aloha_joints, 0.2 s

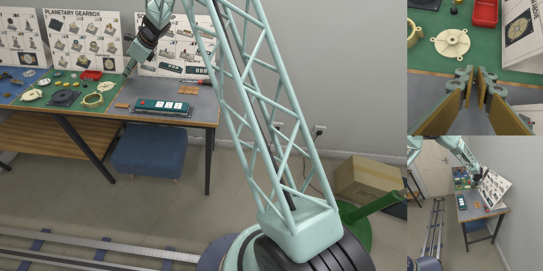R joints -6 49 85 -119 -39 -105, 1009 296 40, 28 59 -76, 90 -44 0, 8. Torso joints 18. Base. Camera 53 186 591, 61 -20 -77, -32 -95 0
[-0.109, 0.850, 1.486, -2.072, -0.686, -1.832, 0.04, 0.018, 0.000, 0.000, 0.000]

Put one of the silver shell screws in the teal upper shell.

[-0.109, 0.846, 1.491, -2.072, -0.686, -1.832, 0.00, 0.018, 0.000, 0.000, 0.000]
